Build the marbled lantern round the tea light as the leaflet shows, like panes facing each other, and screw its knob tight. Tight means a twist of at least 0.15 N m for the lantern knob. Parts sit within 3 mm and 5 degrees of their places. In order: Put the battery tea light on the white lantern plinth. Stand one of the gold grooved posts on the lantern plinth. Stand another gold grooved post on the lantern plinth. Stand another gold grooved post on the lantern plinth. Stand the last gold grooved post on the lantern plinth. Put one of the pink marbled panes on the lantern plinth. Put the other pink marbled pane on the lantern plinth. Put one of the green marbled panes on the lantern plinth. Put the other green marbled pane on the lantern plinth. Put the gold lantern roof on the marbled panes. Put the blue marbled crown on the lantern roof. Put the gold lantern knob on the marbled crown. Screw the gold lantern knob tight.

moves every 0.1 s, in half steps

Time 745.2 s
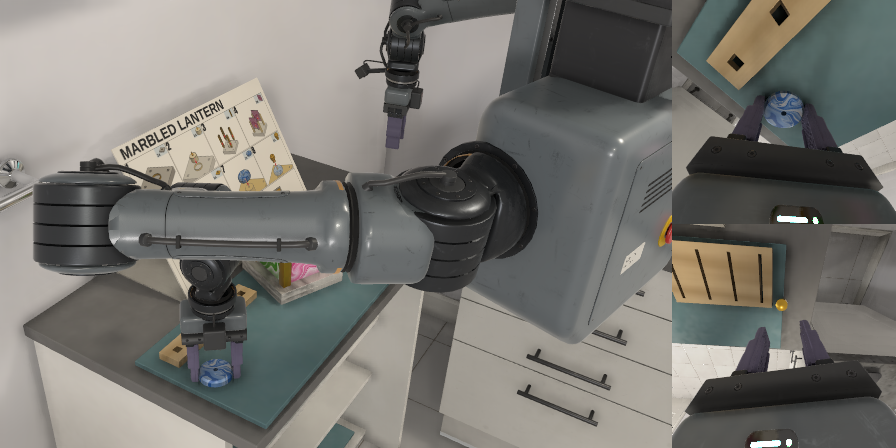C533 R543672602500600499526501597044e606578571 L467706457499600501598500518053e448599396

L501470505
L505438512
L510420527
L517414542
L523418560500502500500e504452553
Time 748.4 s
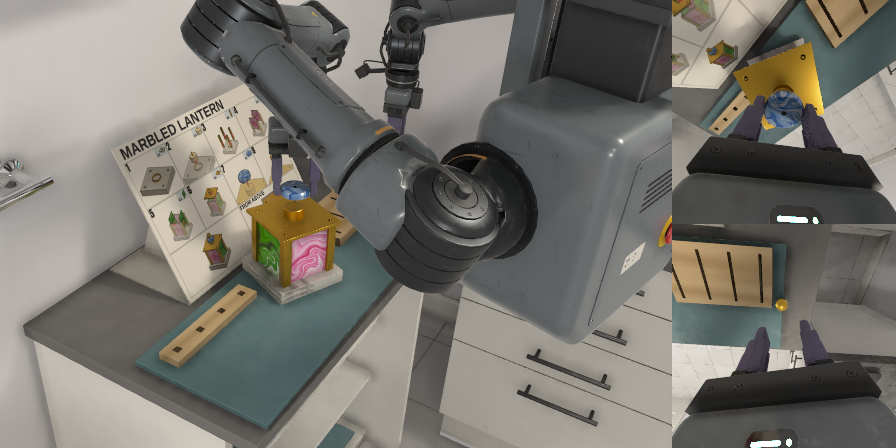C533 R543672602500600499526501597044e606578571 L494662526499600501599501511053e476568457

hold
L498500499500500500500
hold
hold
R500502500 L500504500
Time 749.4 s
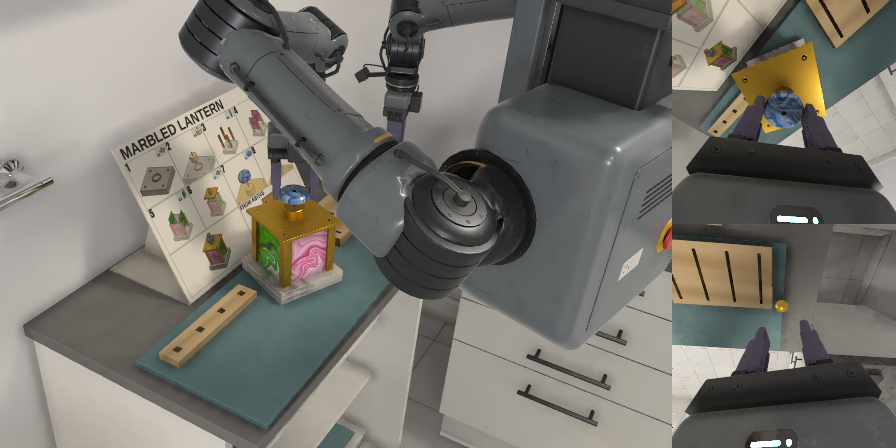C533 R543674602500600499526501597044e606580571 L493664526499600502599501511053e475570457

hold
R500500500
hold
L499506502
L499514502
L502520501
L502520501
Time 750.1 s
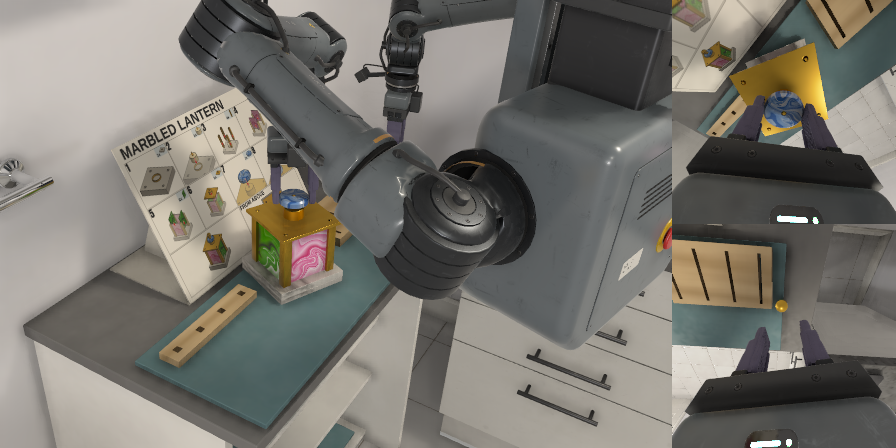C533 R543674602500600499526501597044e606580571 L493667526499600502599501511053e475572457

L502512501
hold
L500500500499500502500
hold
L500500500500500500517
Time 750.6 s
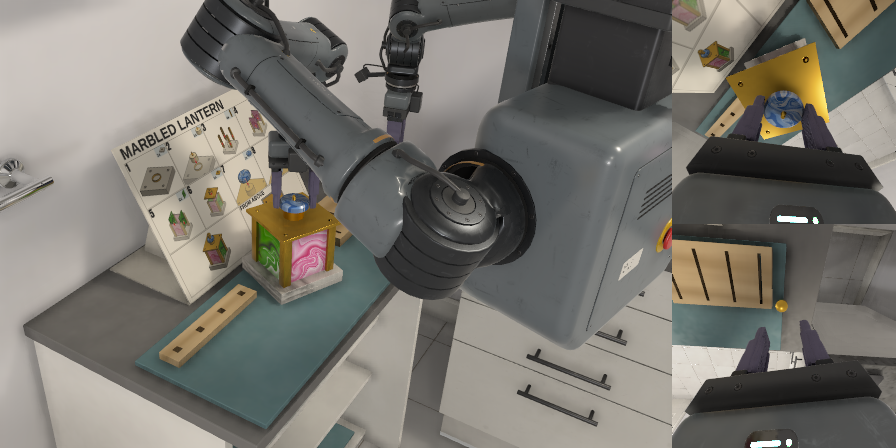C533 R543674602500600499526501597044e606580571 L493668526499600501599501511053e475573458

hold
hold
hold
hold
hold
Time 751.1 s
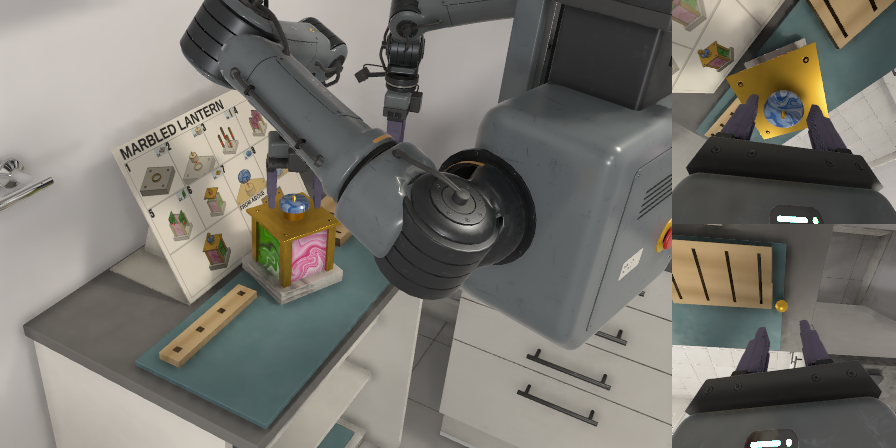C533 R543674602500600499526501597044e606580571 L493668526499600501599501511070e475573458

hold
hold
R500508500500484500500 L500474500
R500516500500468500500e496512502 L500450496
R498522499500454500500e498518503 L496460463
R498528499500446500500e496516502 L492486426498504499500
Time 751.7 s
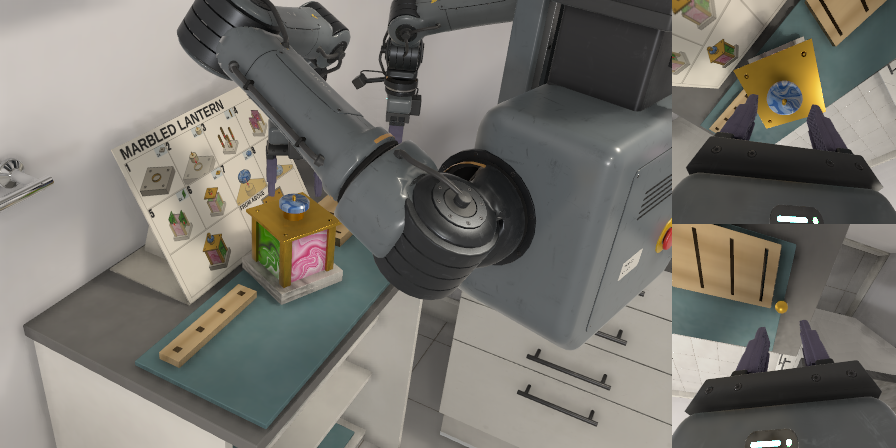C533 R543677603500600499504501600044e605582571 L493661523499600502599501511070e474568454

R497530498500442500500e498518503 L488508405498506499500
R498532499500440500500e497524505 L483520400500504500500
R497532501500440500500e497528505 L483522398500504500500
R497532501500442500500 L484520399498506499500
R499530502502442501500 L486520400498506499500
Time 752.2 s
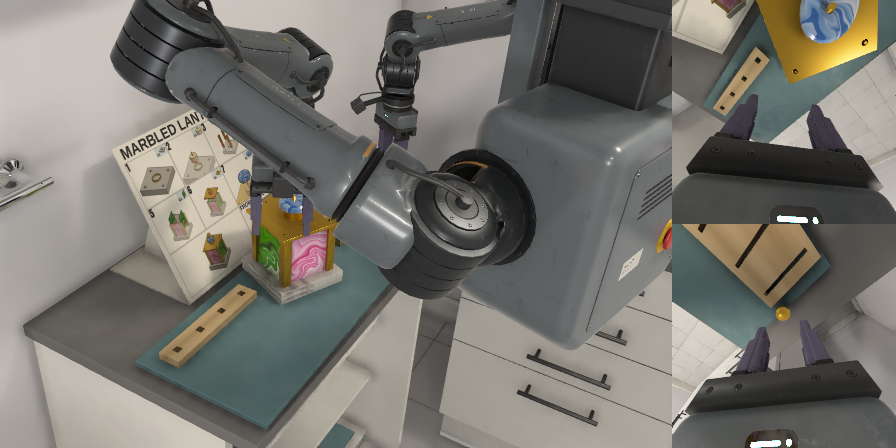C533 R543686602501600499450501586044e604588572 L489665496499600502600501506070e460568432

R498530499502444501500e496520502 L490520402498504499500
R498532499500458500500 L490522402498504499500
R498530499500474500500 L486524404498504499500e480512419
R499518502500488500500 L488520421500504500500
R500506500500496500500 L490516441500504500500
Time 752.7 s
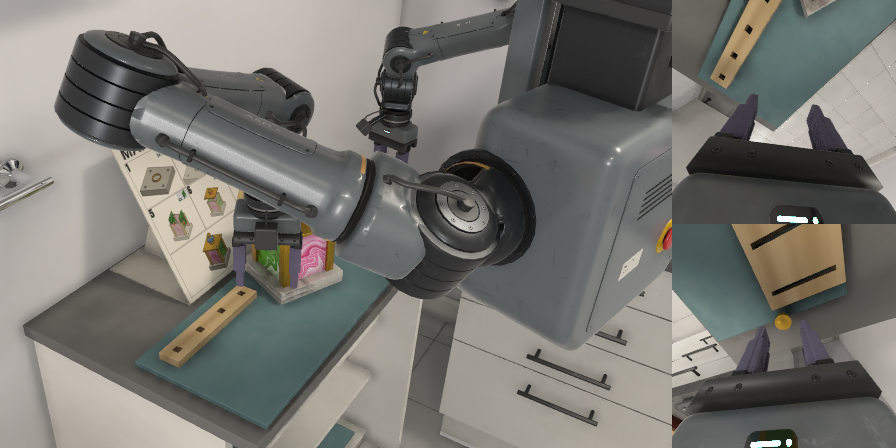C533 R542694602501600499423501564044e602592573 L486671470500600501600500502070e453572410

L495510469
hold
L500500500
hold
R500504500
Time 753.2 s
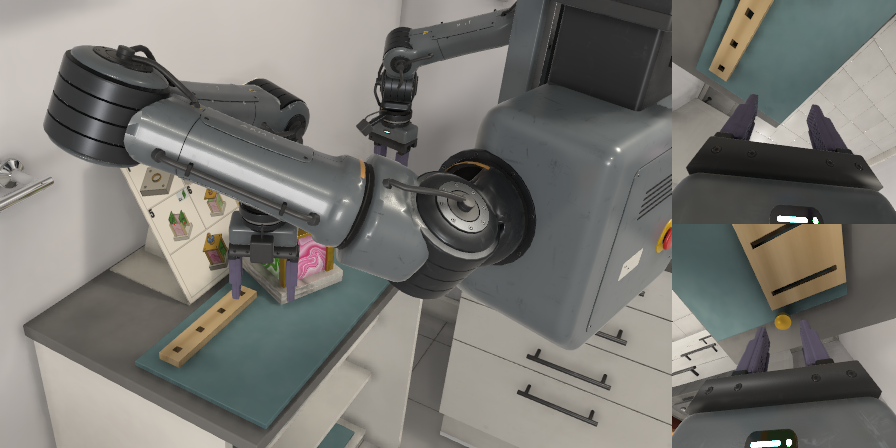C533 R542694602501600500423501564044e602592573 L485673466500600501600500501070e453573406

R501518498
R500532496
R499536497
R500534500
R501524503
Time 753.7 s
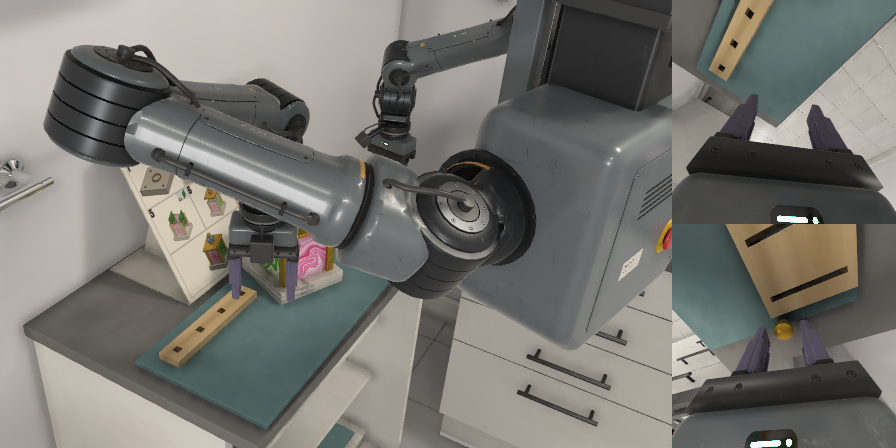C533 R542701602501600500423501564044e601596573 L485673466500600501600500501070e453573406

R500512500
hold
R501502498
R500500500500500500460
R500500500500500500460
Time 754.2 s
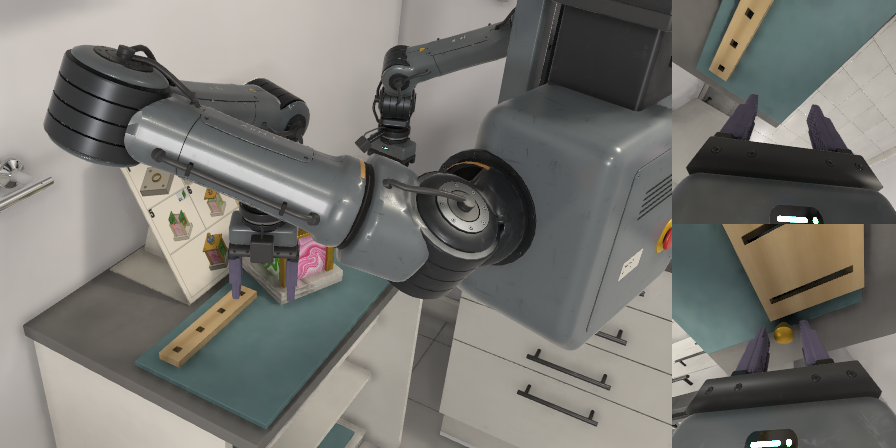C533 R542703602501600500423501564044e600597573 L485673466500600501600500501070e453573406

R500500500500500500460
hold
R500500500500500500472
hold
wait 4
R498470499
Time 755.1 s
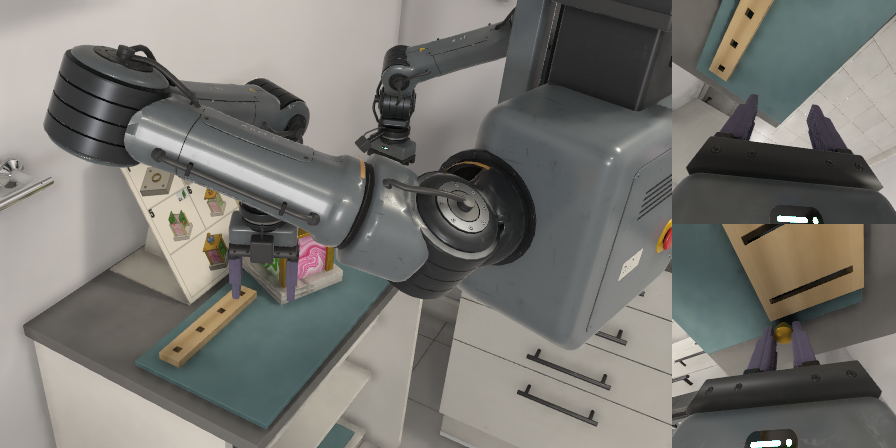C533 R542702602501600500423501564025e600597573 L485673466500600501600500501070e453573406

R493438492500496500500
R480424475500490500500
R469428450500484500500
R460434433500480500500
R457438427499478497500
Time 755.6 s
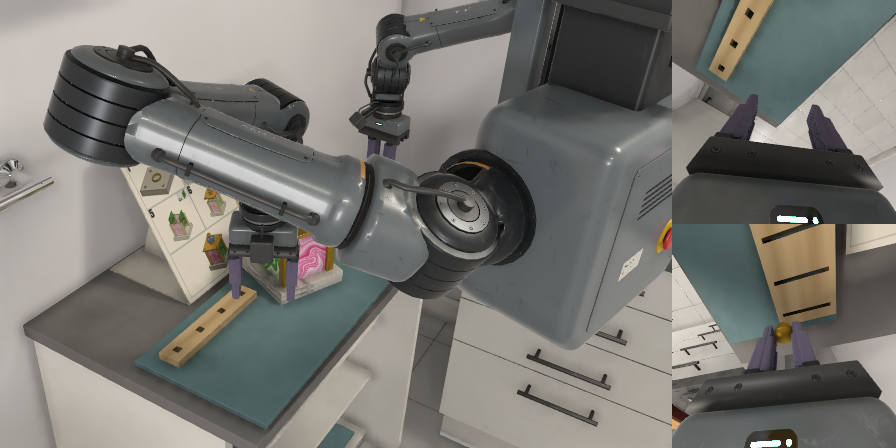C533 R535683590500600500415500553025e602586572 L485673466500600501600500501070e453573406

R453448422499478497500
R447456419498476499500
R447462416498474499500
R448462415500476500500
R448462415500476500500
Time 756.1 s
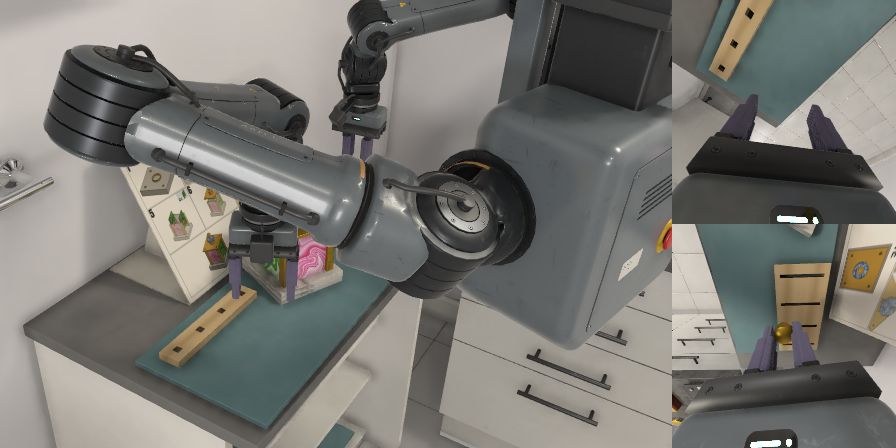C533 R520671567501600501405501532025e591579567 L485673466500600501600500501070e453573406

R448462417500474500500e451470469
R446462418499474502500e448454458
R446462418497476501500e446456453
R444464417498476499500
R444466417500476500500
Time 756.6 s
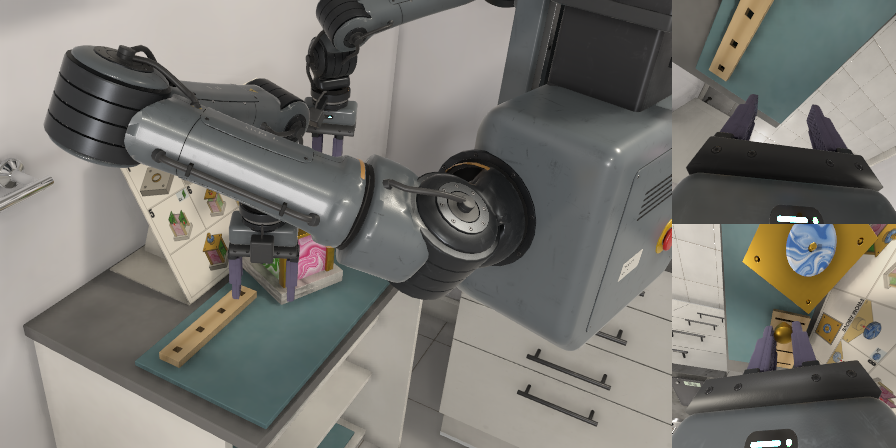C533 R505661544501600500400501508025e576569555 L485673466500600501600500501070e453573406

R444466417500474500500
R446472418500474500500
R457488434499480502500
R473502455499488502500
R487508479500494500500
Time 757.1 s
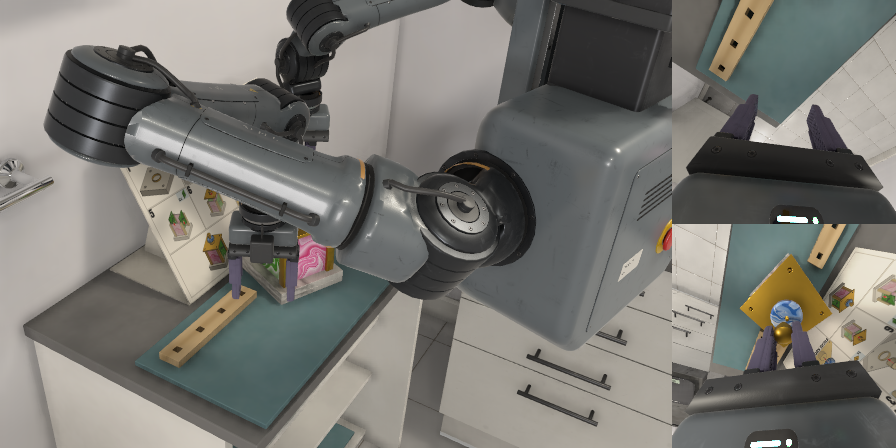C533 R494657526501600500401501490025e564566544 L485673466500600501600500501070e453573406

R496510495
hold
L500500500
hold
hold
R496506500500498500500
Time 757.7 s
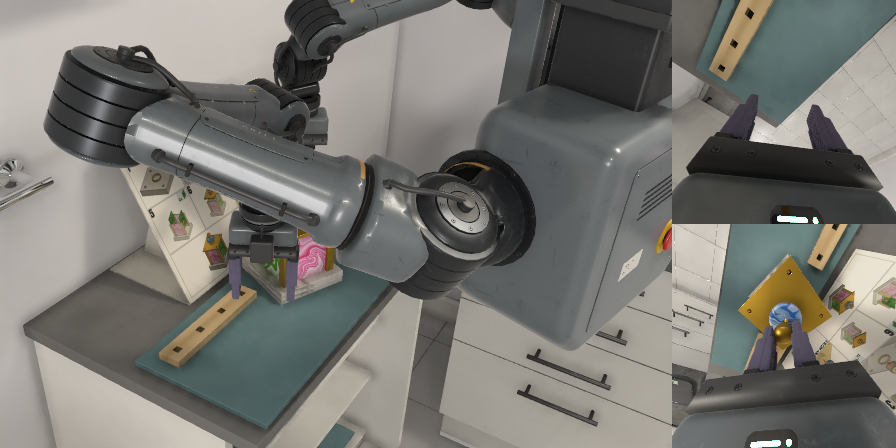C533 R494658526501600501401501489025e563567543 L485673466500600501600500501070e453573406

R493510500
R494506499
hold
R500500500
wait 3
R500502500 L500502500
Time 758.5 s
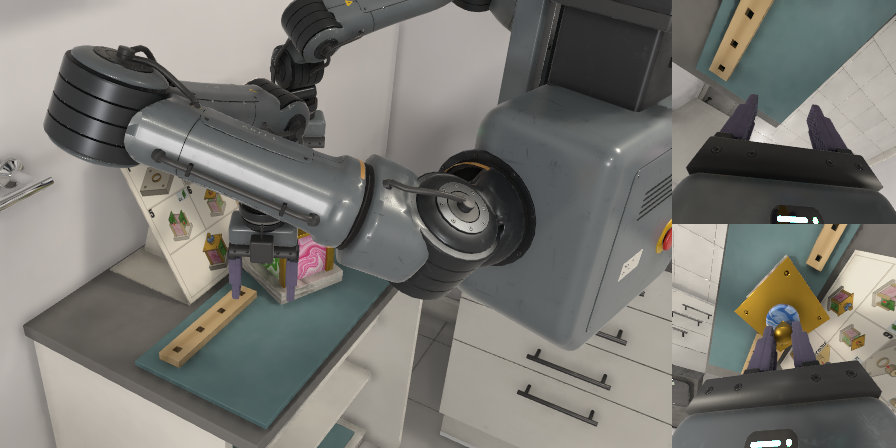C533 R493659526501600500401501489025e562568542 L485673466500600501600500501070e453573406

R500510500e500508500 L500510500e501506503
R500516500e500514500 L500514500e501512503
Re502510501 L500510500e502510501
R500502500 Le502504501
hold
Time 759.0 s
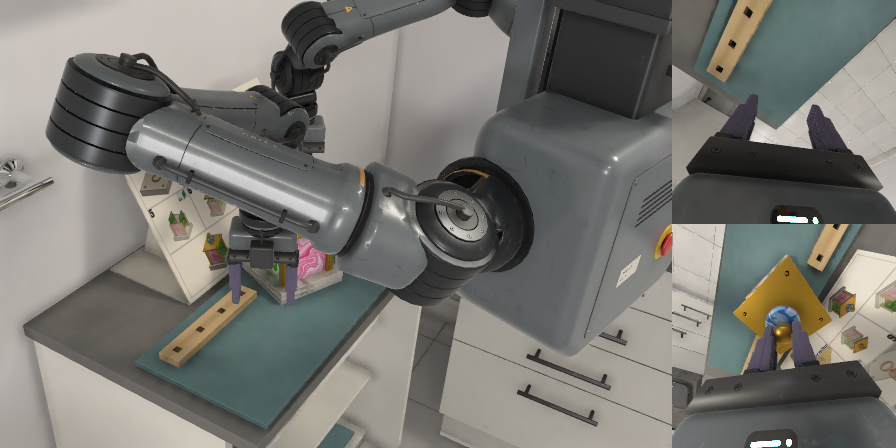C533 R493661526501600500401501489025e562570543 L485675466500600501600500501070e453575406

hold
R502502501
R502504501
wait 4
R502502501
hold
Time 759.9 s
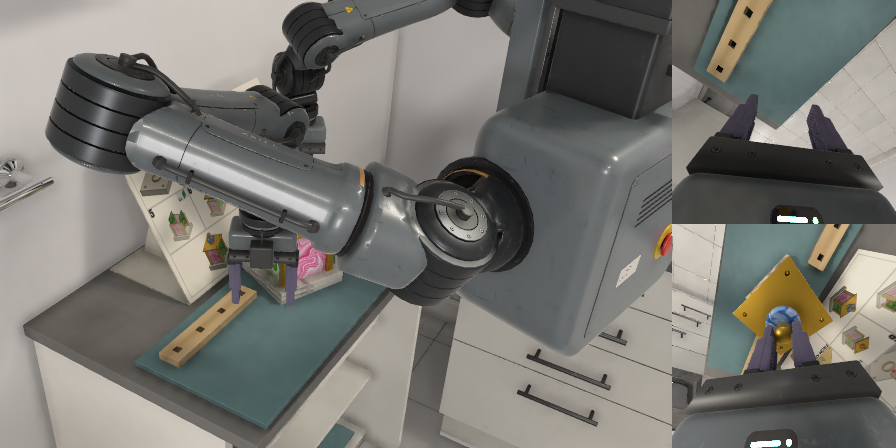C533 R493662526501600500401501489025e562570543 L485675466500600501600500501070e453575406

hold
R500504500500544500500
R500504500500588500500e498508503
R502504501500600500500
R500504500500602500500e500502500
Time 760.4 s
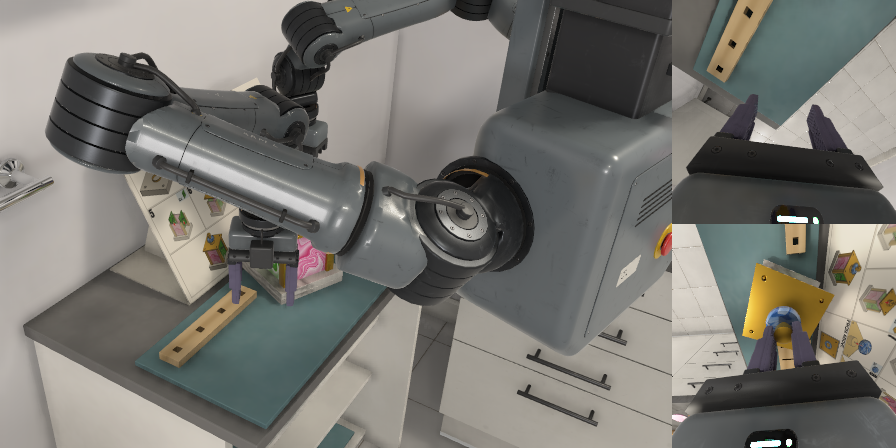C533 R493662526501600500413501548025e562572544 L485675466500600501600500501070e453575406

R500504500500604500500e499498497
R500504500500602500500e499498497
R500504500500602500500
R500504500500602500500e499504502
R502504501500604500500e499494497
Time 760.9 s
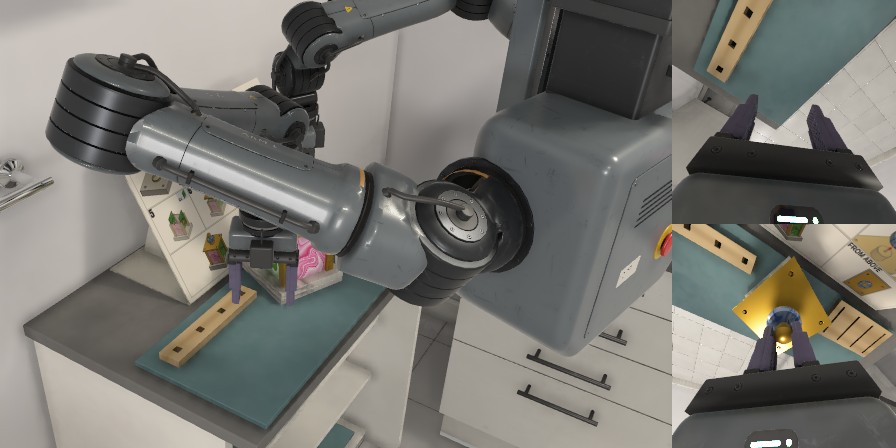C533 R493662526500600499491501600025e562572544 L485675466500600501600500501070e453575406

R502504501500604500500e500500500
R500504500500602500500e497504501
R499504502500602500500e497504501
R499506502500602500500e498498496
R499506502500604500500
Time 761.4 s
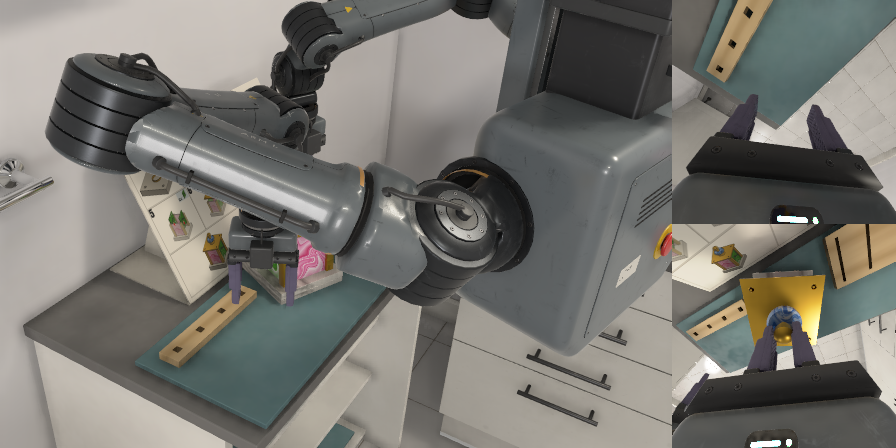C533 R492662526499600499578501563025e562571543 L485675466500600501600500501070e453575406

R502506501500604500500e497506501
R502506501501602498500e498500499
R502506501501602498500e498500499
R502506501500604500500e499504502
R502506501500604500500e498504499
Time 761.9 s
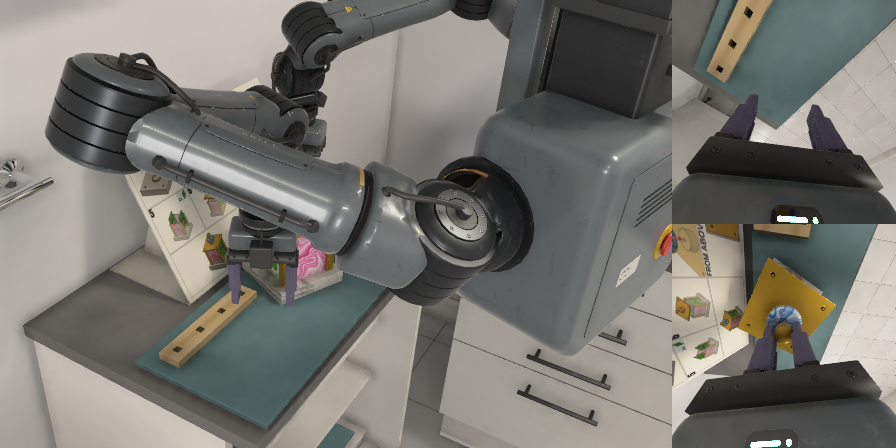C533 R492662526499600500595501470025e562572544 L485675466500600501600500501070e453575406

R502506501501602498500e498500496
R502506501501602498500e498502499
R502506501500602500500e497504501
R502504501500604500500e499504502
R502504501500604500500e498500499
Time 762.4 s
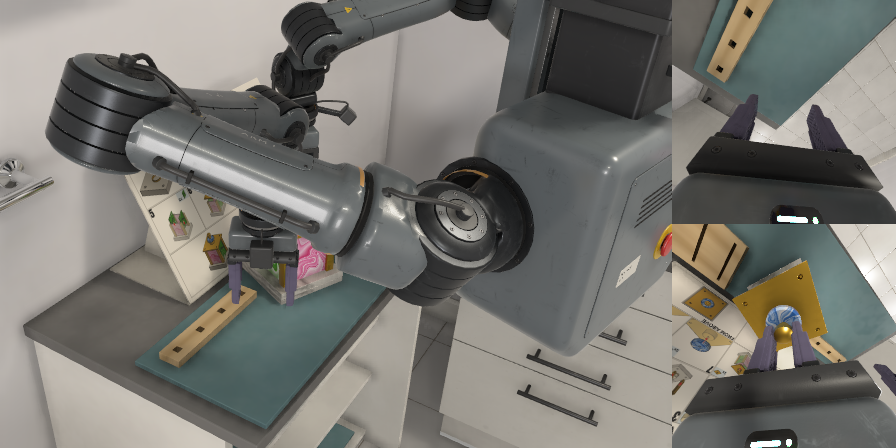C533 R492662526499600501528501404025e562572544 L485675466500600501600500501070e453575406

R502504501500602500500e499504502
R502504501500602500500e500500500
R503504502500604500500
R503504499500596500500e499516509
R503504499500558500500
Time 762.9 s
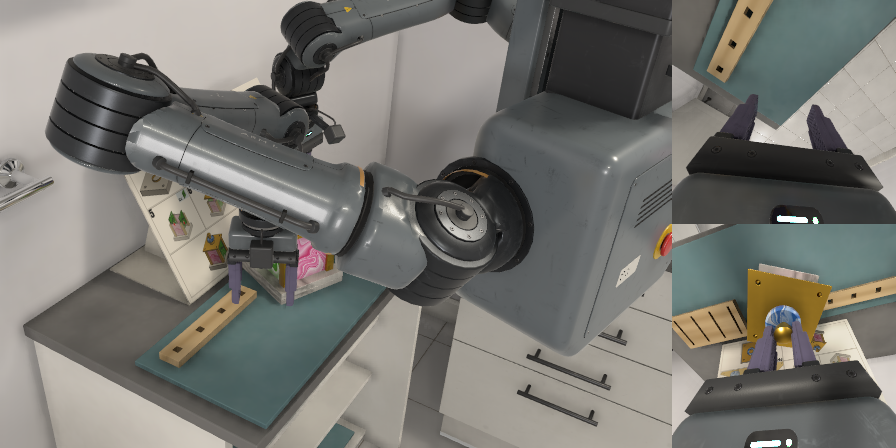C533 R493662526500600501442501419025e562573545 L485675466500600501600500501070e453575406

R503504499500520500500
hold
hold
R503504499500500500514
R503504499500500500510
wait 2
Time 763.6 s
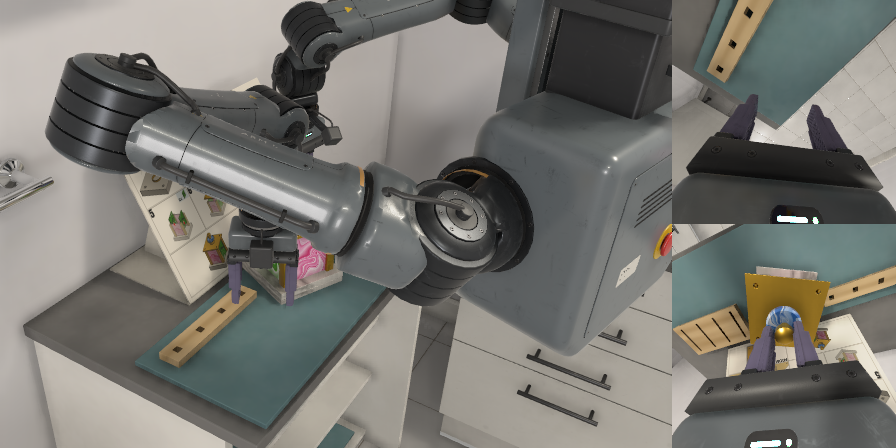C533 R493662526500600501438501421036e562574545 L485675466500600501600500501070e453575406

R500504500
hold
R500500500500492500500
R500500500500454500500
R500500500500414500500
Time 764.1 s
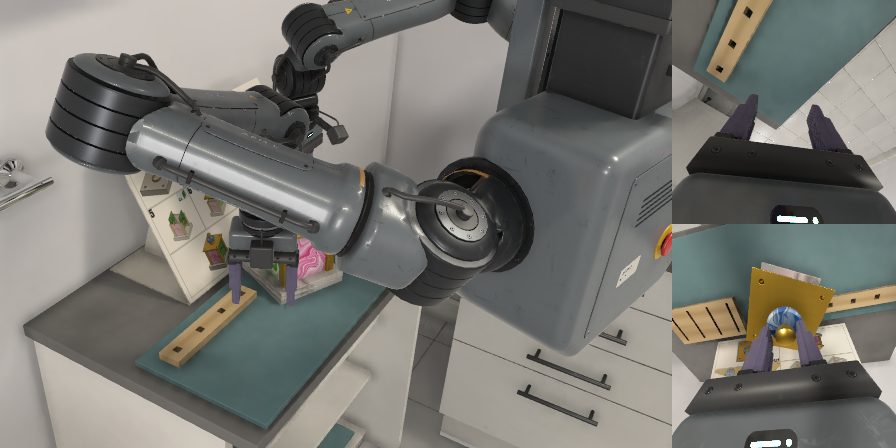C533 R493663526500600501459501409035e562573545 L485675466500600501600500501070e453575406

R498500499500396500500e500472484
R498500499501394498500
R500500500501394498500
R500500500498392499500e502472480
R500500500500392500500
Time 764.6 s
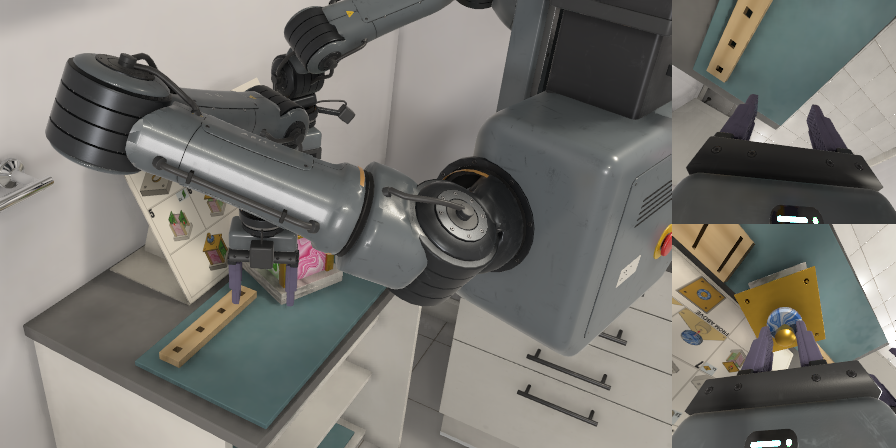C533 R492663526500600501558501418035e562566540 L485675466500600501600500501070e453575406

R500498500500394500500
R500500500500394500500e501472478
R500500500500394500500
R500500500500394500500
R500500500500392500500e501488487
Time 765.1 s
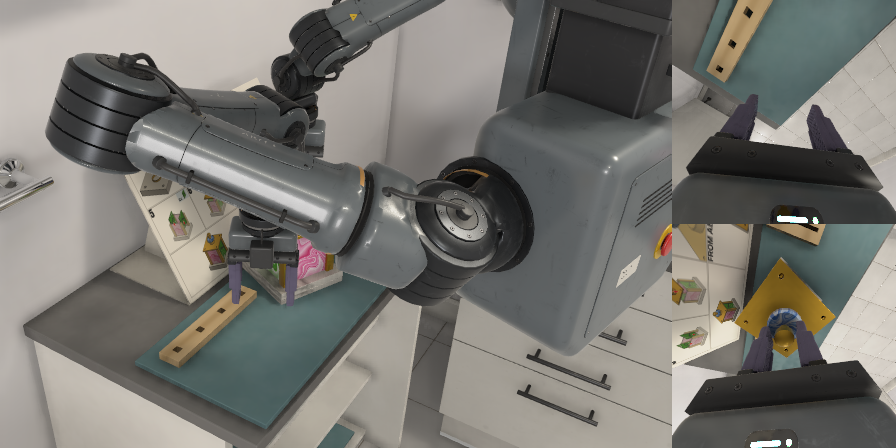C533 R492663526499600500600501508035e562559534 L485675466500600501600500501070e453575406

R500500500500394500500e499498497
R498500499500394500500e499502502
R498498499500394500500e500500500
R500500500500394500500e501498498
R500502500500392500500e500500500
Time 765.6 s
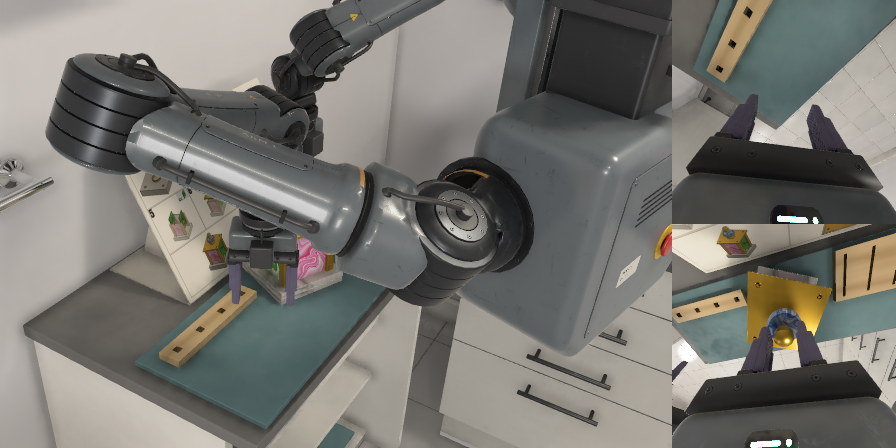C533 R493663526500600500545501589035e562558533 L485675466500600501600500501070e453575406

R500500500500392500500e499502502
R500500500500394500500e500500500
R500500500500394500500e500498500
R501500498500392500500e499502502
R501500498500394500500e499502502
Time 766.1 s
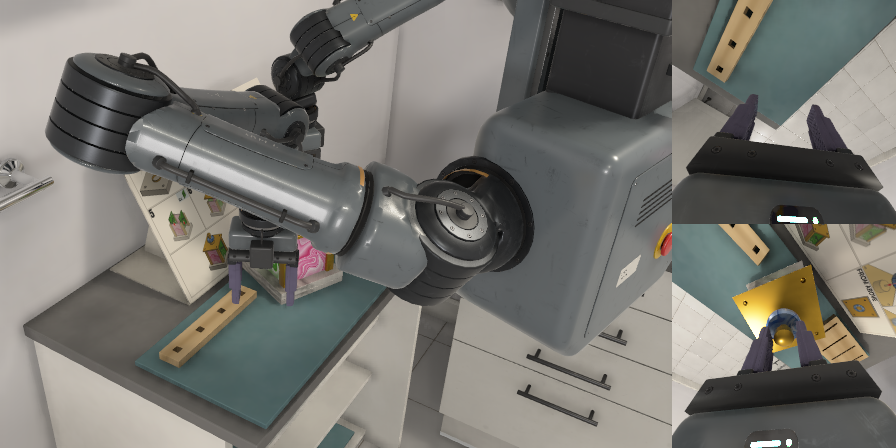C533 R493663525500600500446500584035e562558533 L485675466500600501600500501070e453575406

R501502498500394500500e499498495
R500500500500400500500e499498497
R502500501500438500500
R500500500500480500500
R500500500
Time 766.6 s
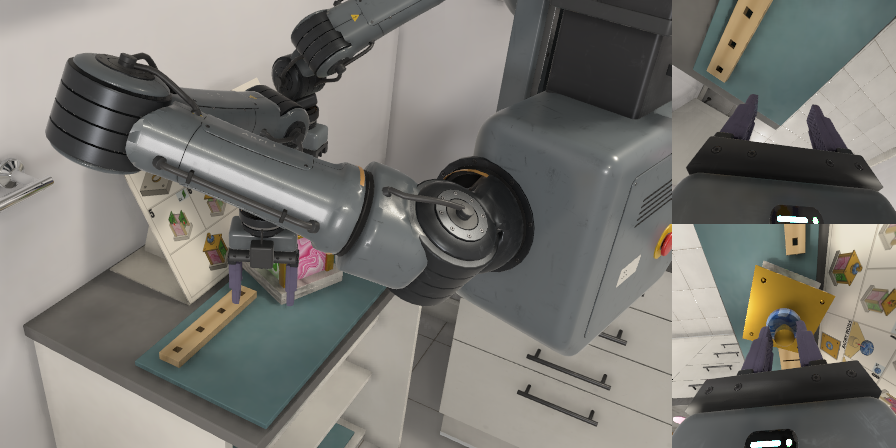C533 R493663525501600500409500541035e562558533 L485675466500600501600500501070e453575406

R500500500500500500487
hold
hold
hold
hold
hold
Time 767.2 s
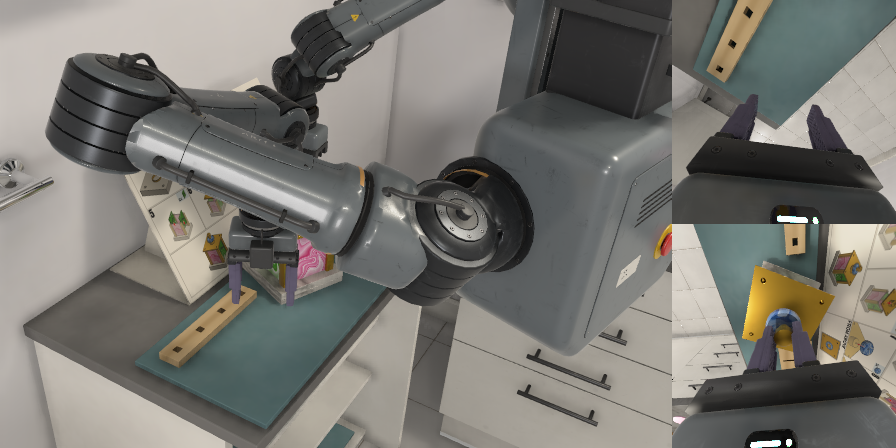C533 R493663526500600500409500541025e562558533 L485675466500600501600500501070e453575406

R500500500500508500500
R500500500500546500496
R500500500500588500500
R502500501500604500500
R500500500500606500500
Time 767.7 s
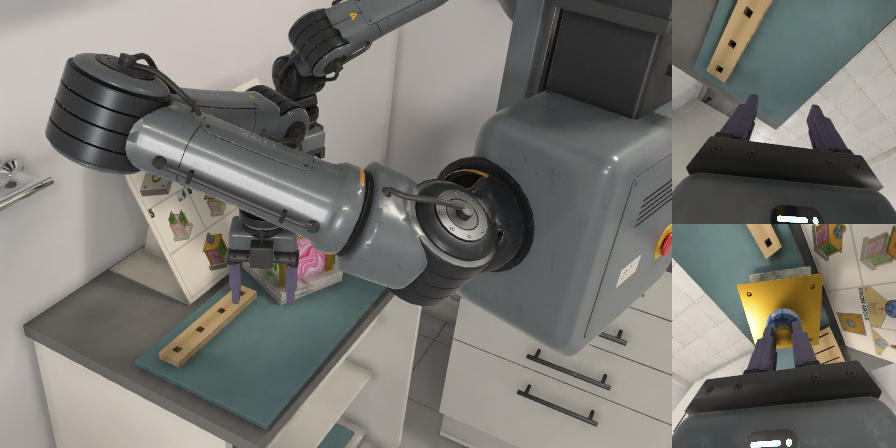C533 R493663525500600500444500583025e562562537 L485675466500600501600500501070e453575406

R500500500500608500500
R501500498500608500500
R500500500500608500500
R500500500500608500500
R500500500499606502500
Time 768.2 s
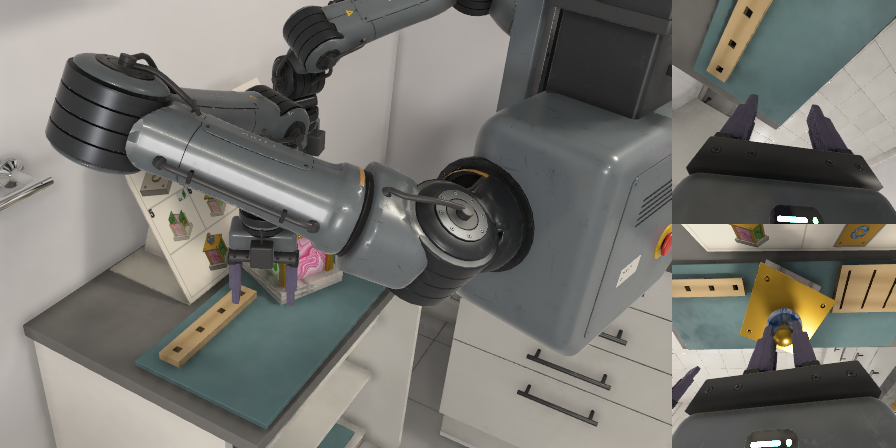C533 R493663525500600500543500590025e562570543 L485675466500600501600500501070e453575406

R500500500500606500500e500512507
R500500500500608500500e500502500
R500500500500608500500e501498498
R500500500500608500500e499504502
R500500500500608500500e499502502
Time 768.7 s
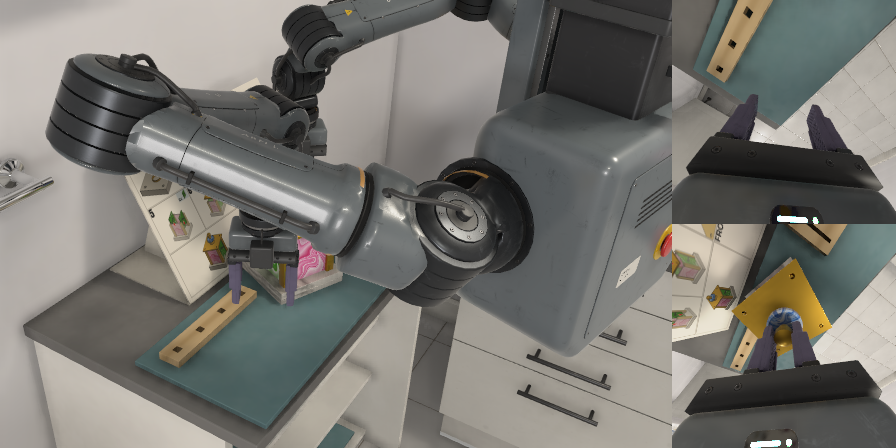C533 R493663525499600500600501509025e562572544 L485675466500600501600500501070e453575406

R499500502500608500500e500500500
R500500500500606500500e501498498
R500500500500608500500e501496498
R499500502500608500500e502500501
R499500502500608500500e500498500
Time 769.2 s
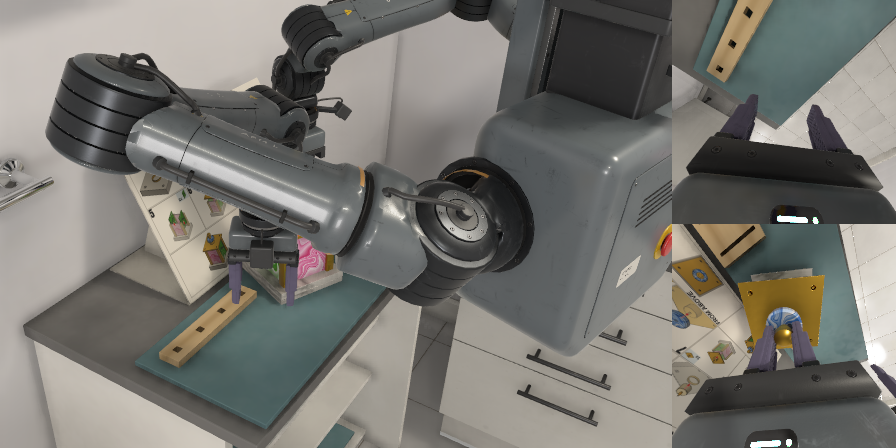C533 R493663526500600501558501419025e562572544 L485675466500600501600500501070e453575406

R500500500500608500500e500500500
R500500500500606500500e500500500
R500500500500608500500
R498500499502608501500e499514506
R500498500500600500500e498500499
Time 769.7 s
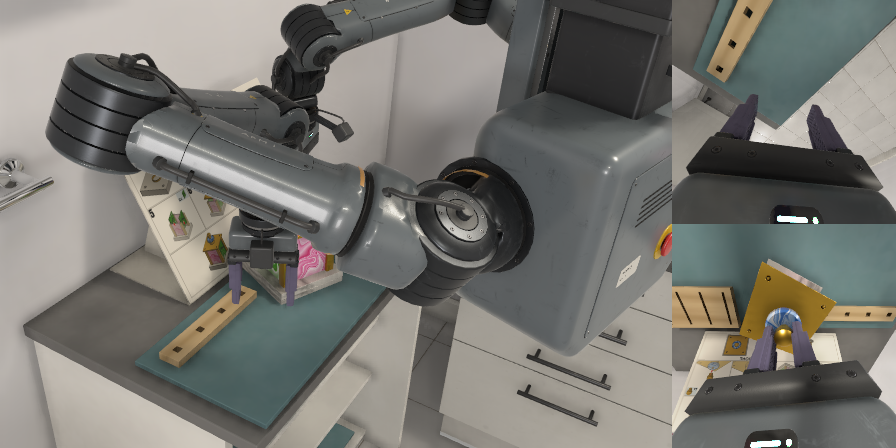C533 R493663526500600501459501409025e562574545 L485675466500600501600500501070e453575406

R500498500500562500500
L500500500
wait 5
R499496502
hold
hold
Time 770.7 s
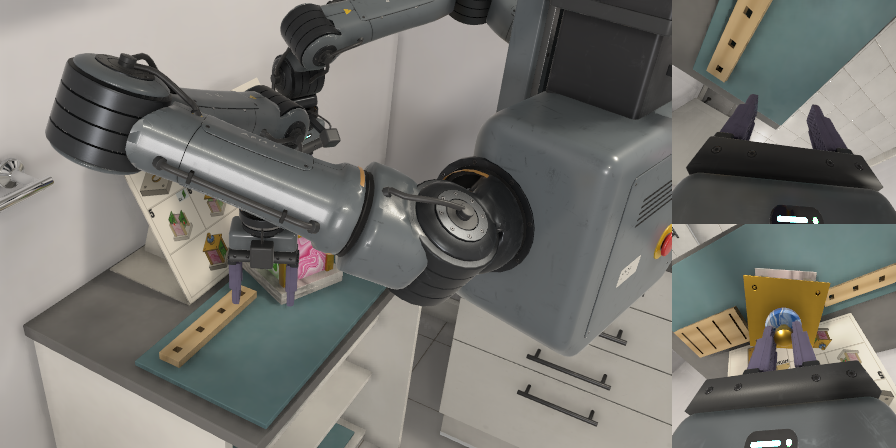C533 R493663526501600501436501423025e562574545 L485675466500600501600500501070e453575406

hold
R500498500500500500515
R500498500500500500510
hold
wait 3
R500500500500476500500
